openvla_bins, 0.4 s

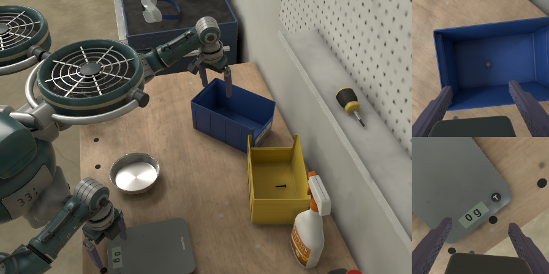R -234 278 1046, 2 69 72, -54 62 -58, 80. L 34 -154 1321, 12 58 80, 81 40 -42, 80. Camera 1031, -2 -69 -72

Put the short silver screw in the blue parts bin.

done
